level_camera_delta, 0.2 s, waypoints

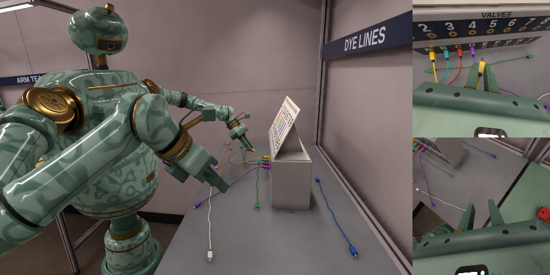R 6 223 416, 54 78 33, 53 -1 -85, 30. L 188 366 1024, 51 79 -34, -56 0 -83, 13. Base. Camera 528, -2 28 96, 100 8 0

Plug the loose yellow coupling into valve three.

R500500500 L518485526500481500487 B500500500
